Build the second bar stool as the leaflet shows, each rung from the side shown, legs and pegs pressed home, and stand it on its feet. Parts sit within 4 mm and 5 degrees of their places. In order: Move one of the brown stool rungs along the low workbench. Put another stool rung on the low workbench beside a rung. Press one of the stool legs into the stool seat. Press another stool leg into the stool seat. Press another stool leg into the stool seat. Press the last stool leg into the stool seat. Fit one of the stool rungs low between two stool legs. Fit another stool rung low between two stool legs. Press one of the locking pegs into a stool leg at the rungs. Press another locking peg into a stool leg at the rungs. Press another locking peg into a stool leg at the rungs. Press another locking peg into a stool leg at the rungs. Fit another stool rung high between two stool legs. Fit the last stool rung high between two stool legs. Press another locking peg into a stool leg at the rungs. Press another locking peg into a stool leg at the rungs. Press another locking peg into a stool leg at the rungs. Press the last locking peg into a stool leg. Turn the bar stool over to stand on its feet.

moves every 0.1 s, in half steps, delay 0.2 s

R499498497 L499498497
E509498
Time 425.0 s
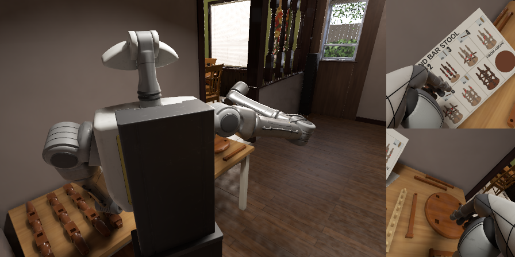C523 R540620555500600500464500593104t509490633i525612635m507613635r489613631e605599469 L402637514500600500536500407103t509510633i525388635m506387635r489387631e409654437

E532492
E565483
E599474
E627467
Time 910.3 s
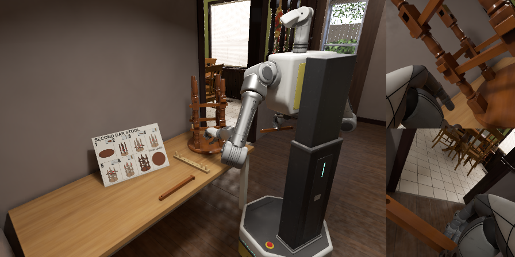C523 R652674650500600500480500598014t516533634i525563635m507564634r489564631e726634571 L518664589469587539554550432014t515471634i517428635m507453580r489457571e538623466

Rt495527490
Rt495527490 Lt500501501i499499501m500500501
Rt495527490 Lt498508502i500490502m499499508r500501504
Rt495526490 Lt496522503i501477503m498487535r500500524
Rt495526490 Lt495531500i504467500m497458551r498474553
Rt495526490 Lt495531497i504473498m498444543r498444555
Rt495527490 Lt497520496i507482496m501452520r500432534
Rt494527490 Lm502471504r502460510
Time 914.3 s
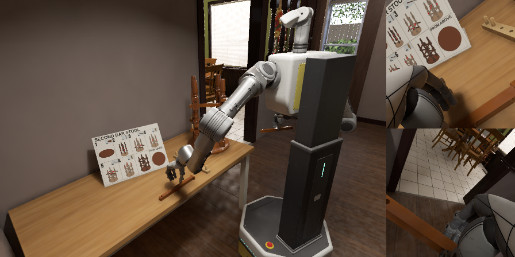C523 R652673650500600500480500598014t516533634i525563635m507564635r489564631e726634571 L469687517500600500573500432036t514476634i525423635m506423635r489423632e517578444

Rt493526490 L499526501
Rt493526490 L497510503
Rt493526490 L499506501
Rt493526490 L501518501
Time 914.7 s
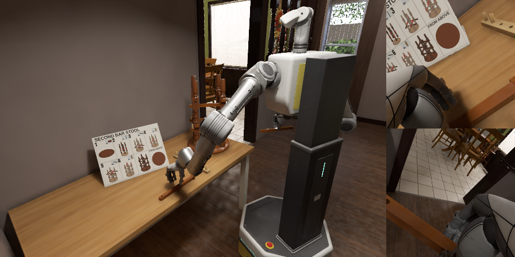C523 R652673650500600500480500598015t516533634i525563635m507564635r489564631e726634571 L469691518500600500573500432036t514476634i525423635m506423635r489423632e518582445

Rt493526490 L501530501
Rt493526490 L501532501
Rt493526490 L500524500
Rt493526490 L500516500
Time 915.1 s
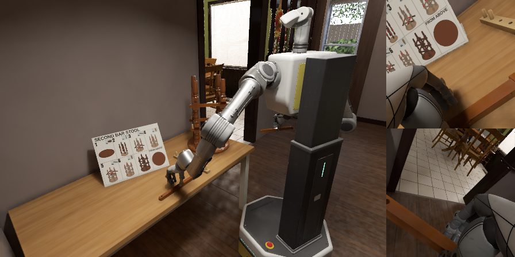C523 R652673650500600500480500598015t516533634i525563635m507564635r489564631e726634571 L468696518500600500573500432036t514476634i525423635m506423635r489423632e520587446

Rt493526490 L499508501
Rt493526490
Rt493526490
Rt493526490
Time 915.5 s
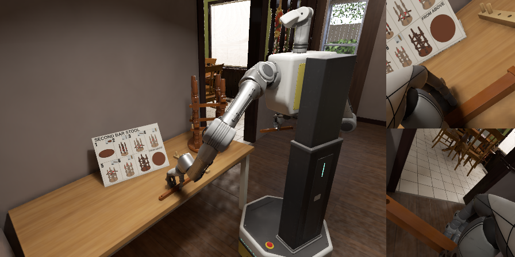C523 R652673650500600500480500598015t516533634i525563635m507564635r489564631e726634571 L468699518500600500573500432036t514476634i525423635m506423635r489423632e520590447

Rt493526490
Rt493526490 L504498499t500497500i500503500m500503500r500504500
Rt493526490 L506500497t501496500i500504500m500505500r500506500
Rt493526490 L504500496i500504500r500506500
Rt493526490m499494497 Lt500497500i500504500m500505500r500506500
Rt493526490 Lt500497500i500504500m500505500r500506500
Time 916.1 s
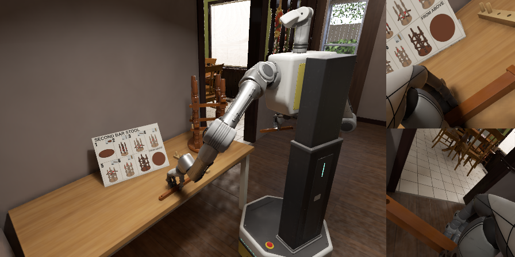C523 R652674650500600500480500598015t516533634i525563635m507564635r489564631e726634571 L468699518500600500573500432029t515472634i525426635m506427635r489428632e521590447

Rt492526490 Li500504500m500505500r500506500
Rt492526490 Lt500497500i500504500m500505500r500506500
Rt492526490 Lt500497500i500504500m500505500r500506500
Rt492526490 Lt501497500i500504500m500505500r500504499
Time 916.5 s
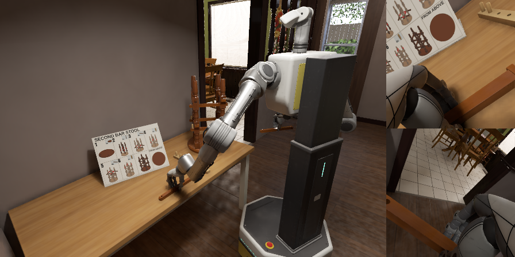C523 R652674650500600500480500598014t516533634i525563635m506563634r489564631e726634571 L468699517500600500573500432020t515469634i525432635m506434635r489435632e521590447

Rt492526490 Lt500501500i500505500m500505500r500501499
Rt492526490 Li500505500m500501500
Rt492526490 Li500505500
Rt492526490 Li500503500
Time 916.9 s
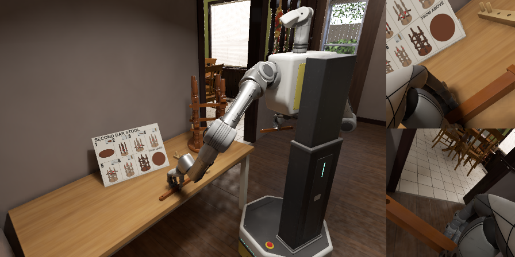C523 R652674650500600500480500598015t516533634i525563635m506563634r489564631e726634571 L468699517500600500573500432018t515471634i525436635m506437636r489437631e521590447

Rt492526490r499497499 Lt501487497i499505498m500504498r500501500
Rt492526490 Lt502476493i498510495m500508497r500503499
Rt492526490 Lt503468489i497515493m500510496r500504499
Rt492526490m500494497 Lt503470489
Rt492526490 Lt503471490i498516494
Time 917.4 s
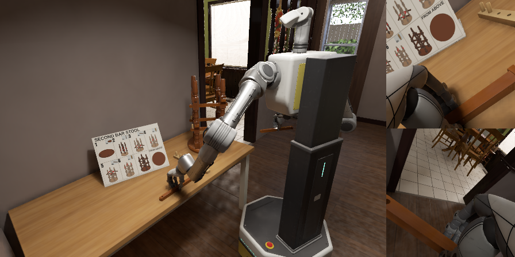C523 R652674650500600500480500598015t516533634i525563635m506563634r488563631e726634571 L468699517500600500573500432015t515469634i525438635m507437635r489437631e521590447

Rt492526490 Lt503471490r500504499
Rt492526490 Lt503471490m499510496
Rt491526490 Lt503471489
Rt491526490 Lt503471489r500505498
Rt491526490 Lt503471489
Rt491526490 Lt502471489
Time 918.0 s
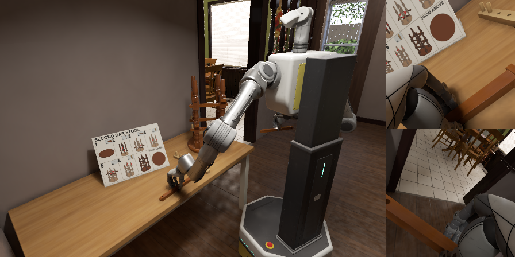C523 R652674650500600500480500598015t516532634i525563635m507563634r488563631e726634571 L468699517500600500573500432014t516468634i525438635m506438636r489438631e521590447

Rt491526490 Lt502471489
Rt491526490 Lt502471489
R503496500t491526490m500494498 L503496500t502471489
R503490500t491526490e500488500 L503488500t502471489e497488503
R503478500t491526490e500476500 L501476501t502471489e497476503
R500468500t491526490e499466499 L500464500t502471489e499466501
R500458500t491526490e499460501 L503456500t502471489e500458500
R503448500t491526490e500456503 L501446499t502471489e497448497
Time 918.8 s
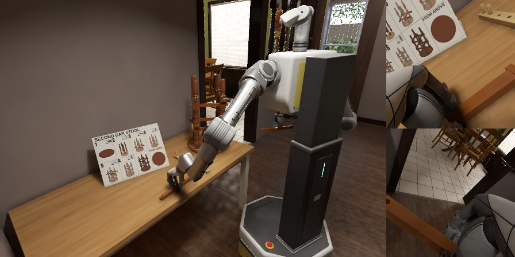C523 R652670650500600500480500598015t516532634i525563635m507563635r488563631e726630571 L468696518500600500573500432014t516468634i525438635m506438636r489438631e521586447

R503446500t491526490e501456501 L503444500t502471489e497446497
R503450500t491526490r501497499e500456503 L501448501t502471489e497450497
R501452499t491526490e499456501 L501452501t502471489e499454499
R503456500t491526490e500458500 L500454500t502471489e500456500
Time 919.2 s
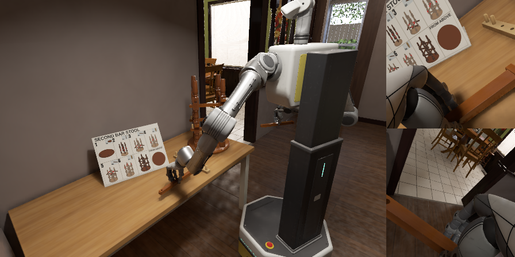C523 R652659650500600500480500598015t516532634i525563635m507563635r488563631e726620572 L469685517500600500573500432014t516468634i525438635m506438636r489438631e520575446

R503458500t491526490e500458500 L501456499t502472489e500458500
R503460500t491526490e500458500 L503458500t502472489e501460501
R501458499t491526490e500458500 L503456500t502472489e500458500
R500460500t491526490e500458500 L501458501t502472489e500460500
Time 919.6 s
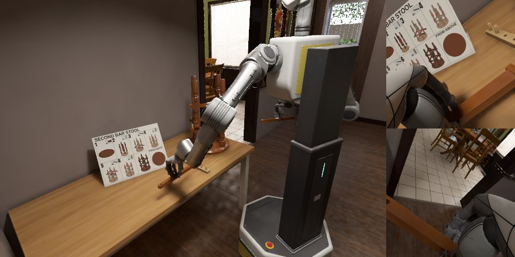C523 R652651650500600500480500598015t516532634i525563635m507563635r489563631e726612572 L468677517500600500573500432014t516468634i525438635m506438636r489438631e520566446

R501458501t491526490e500458500 L500456500t502472489e500458500
R503456500t491526490e500458500 L503454500t501472489e500456500
R503458500t491526490e500458500 L503456500t501472490e500458500
R503458500t491526490e500458500 L503456500t501472490e501460501
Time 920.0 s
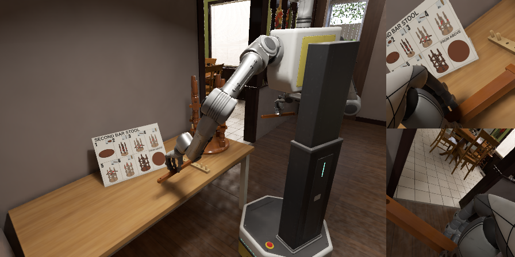C523 R652641650500600500480500598015t516532634i525563635m507563635r489563631e726603572 L468667518500600500573500432014t516468634i525438635m506438636r489438631e520558446

R503456500t491526490e500458500 L501454499t501472489e500458500
R503458500t491526490e500458500 L501456499t501471489e500458500
R503458500t491526490e500458500 L501456501t501471489e499458501
R501458499t491526490e500458500 L501456501t501471489e500460500
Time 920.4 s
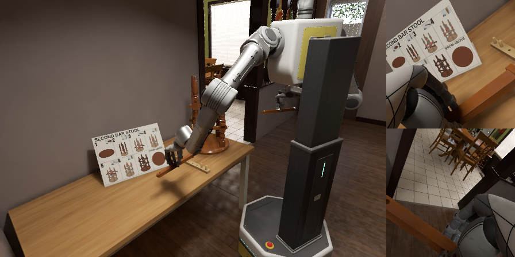C523 R652632650500600500480500598015t516532634i525563635m507563635r489563631e726594572 L468658517500600500573500432014t515468634i525438635m506438636r489438631e520549446

R501458499t491526490e500458500 L503456500t501472489e500458500
R503464500t491526490e499458499 L503462500t501472490e501464501
R503472500t491526490e499460496 L503470500t501472490e504472504
R503484500t491526490i498484493e500474497 L501482499t501472490e504484504
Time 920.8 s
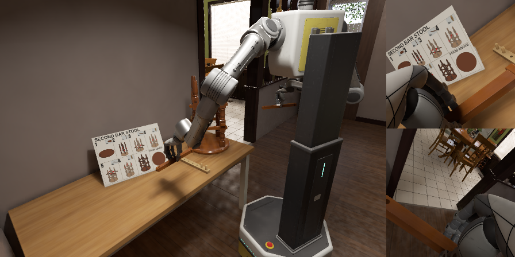C523 R652624650500600500480500598015t516532634i525563635m507563635r489563631e726585571 L468650518500600500573500432014t515468634i525438635m506438636r489438631e520541446

Rt491526490 Lt501472489e501494501
Rt491526490 Lt501472490
Rt492527490 Lt501472490
Rt492527490i497485494 Lt501472490
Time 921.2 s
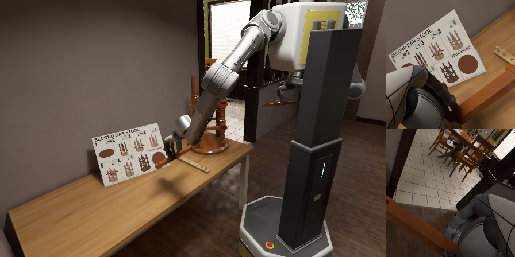C523 R652622650500600500480500598014t516532634i526562635m507563635r489564631e726582571 L468648517500600500573500432014t515468634i525438635m506438636r489438631e521539447

Rt492527490 L503496500t501472490
R501498501t492527490e515492519 Lt501472490
Rt492527490e545472557 Lt501472490
Rt492527490e565452590 Lt501472490m500510495
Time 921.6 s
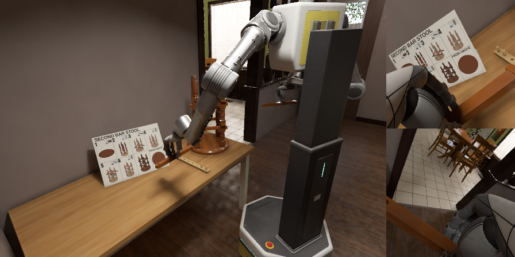C523 R652622650500600500480500598015t516532634i525562635m507563635r489564631e727582572 L468648517500600500573500432014t515468634i525438635m506438635r489438631e521539447

Rt492527490e565440604 Lt501472490
Rt492527490e555434608 Lt500472490
Rt492527490e542430609 Lt500471490
R501498499t492526490e531428608 Lt500471490
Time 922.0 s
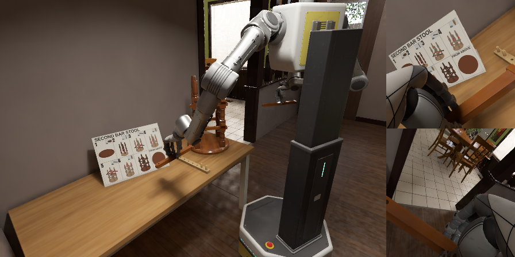C523 R652622650501600501480500598014t516532634i525562635m507563635r489564631e739571592 L469648518500600500573500432014t515469634i525438635m507438635r489438631e521539447

Rt492526490e521426607 Lt500471490
Rt492526490e511428602 Lt500471490
Rt492526490e501428598 Lt500471489
Rt492526490e493430592 Lt500471489
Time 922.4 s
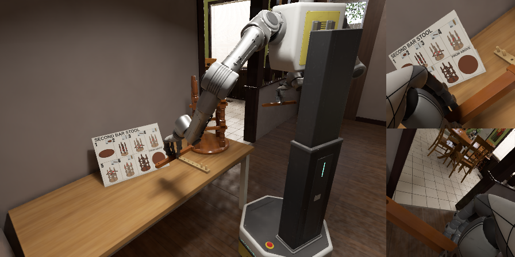C523 R652622650501600501480499598014t516532634i525562635m507563635r489564631e743556613 L468648518500600500573500432014t515469634i525438635m507438635r489438631e521539447

Rt492526490e485432589 Lt500471489
Rt492526490e479434583 Lt500471490
Rt492526490e472436578 Lt500471490
Rt492526490e467440573 Lt500471489
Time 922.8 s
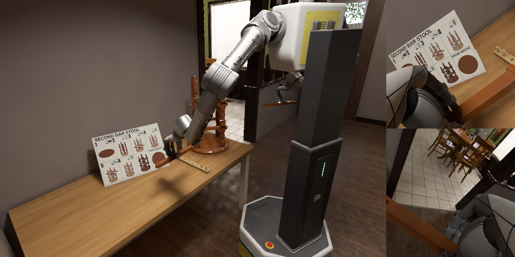C523 R652622650500600501480499598014t516532633i525562635m507563635r489564631e740543630 L468648518500600500573500432014t515469634i525438635m507438635r489438631e521539447

R503498500t492526490e476458550 Lt500471489
Rt492526490e488480522 Lt500471489
Rt492526490 Lt500471490
Rt492526490 Lt500471490
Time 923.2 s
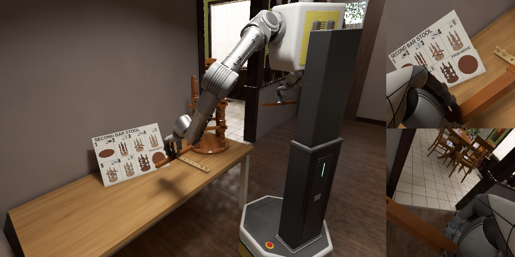C523 R652622651500600500480500598014t516532633i525562635m507563635r489564631e736535640 L468648518500600500573500432014t515469634i525438635m507438635r489438631e521539447

Rt492526491m500494497 Lt500471490
R500498500t492526491r500496499 L501496501t500471489
R496498504t492526490 L504494504500506500500t500471489
R491496508500502500500t492526490 L507488507500512500500t500471489
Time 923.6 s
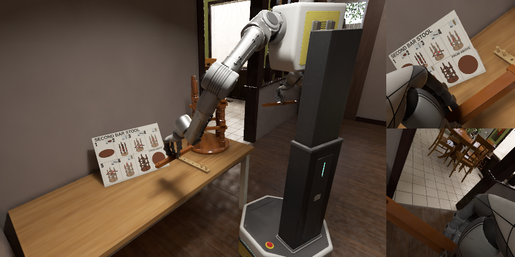C523 R652622650500600500480500598014t516532634i525562635m507563634r489564631e736535641 L468648518500600500573500432014t515469634i525438635m507438635r489438631e521539447

R484492512t492527490 L508482509500520500500t500471490
R480490516500502500500t492527490 L510474513500528500500t500471490
R477490519500504500500t492526490 L508470514500532500500t500471490
R474488522t492526490 L509470516500534500500t500471489
